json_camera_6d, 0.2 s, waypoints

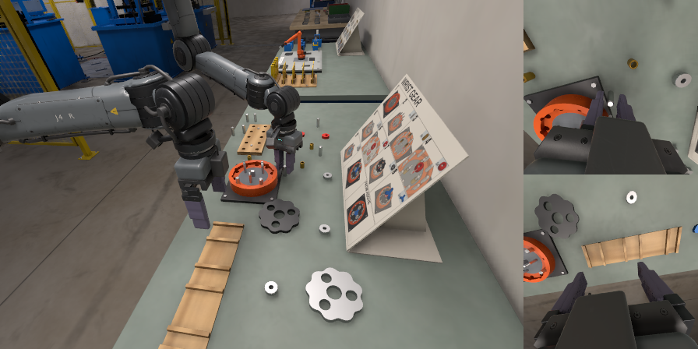R -101 57 525, 7 80 59, -18 60 -78, 94. L 72 -24 817, 7 80 59, 80 31 -51, 27. Base. Camera 506, -7 -80 -59
{"right": {"position": [-0.101, 0.057, 0.525], "rotation": [0.981, 0.052, -0.189, -0.182, 0.595, -0.783], "gripper": 0.094}, "left": {"position": [0.072, -0.024, 0.817], "rotation": [0.593, -0.512, 0.621, 0.802, 0.305, -0.514], "gripper": 0.027}, "base": [0.000, 0.000, 0.000]}

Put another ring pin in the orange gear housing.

{"right": {"position": [-0.101, 0.057, 0.525], "rotation": [0.981, 0.052, -0.189, -0.182, 0.595, -0.783], "gripper": 0.094}, "left": {"position": [0.072, -0.024, 0.817], "rotation": [0.593, -0.513, 0.621, 0.802, 0.305, -0.514], "gripper": 0.000}, "base": [0.000, 0.000, 0.000]}
